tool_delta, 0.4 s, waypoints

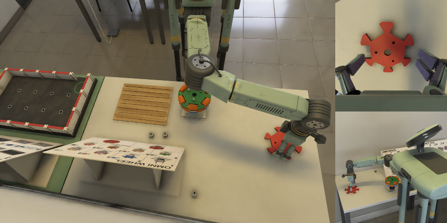R 363 817 274, 0 100 1, -50 0 -87, 120. Base. Camera 838, -10 88 47, 99 12 0

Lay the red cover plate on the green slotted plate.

R503500520500500500500 B500500500
